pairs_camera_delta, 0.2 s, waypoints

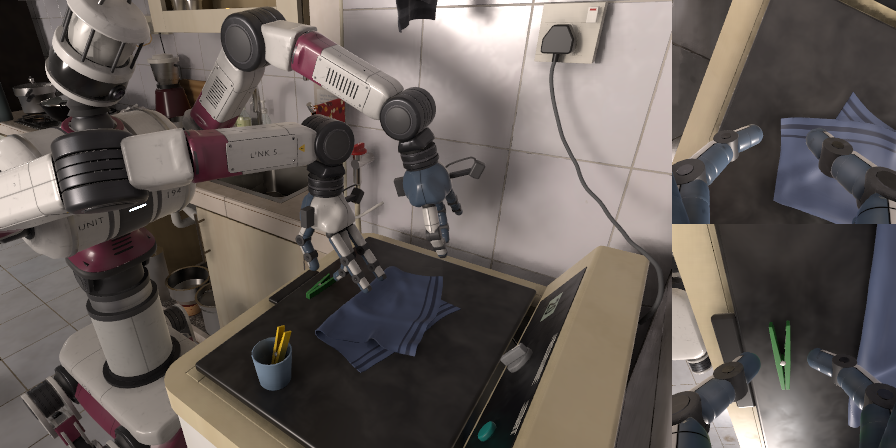R -18 79 768, -1 91 42, 80 26 -55, 36, tips 0 -28 145, 23 101 130, 0 26 146, -23 101 130. L 190 30 755, 32 88 34, -31 44 -84, 33, tips 0 27 145, 23 -100 131, 0 -24 147, -23 -100 131. Camera 459, -3 -89 -46

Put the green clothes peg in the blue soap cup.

R: position x=-1 y=+10 z=+6 rotation rx=-0.1 ry=-0.2 rz=-0.3 grip=-1 thumb thumb_x=+0 thumb_y=+0 thumb_z=+0 index index_x=+0 index_y=+1 index_z=+0 middle middle_x=+0 middle_y=+0 middle_z=+0 ring ring_x=+0 ring_y=+1 ring_z=+0 | L: position x=-1 y=-1 z=+0 grip=-1 thumb thumb_x=+0 thumb_y=+0 thumb_z=+0 index index_x=+0 index_y=-3 index_z=-3 middle middle_x=+0 middle_y=+0 middle_z=+0 ring ring_x=+0 ring_y=-3 ring_z=-3
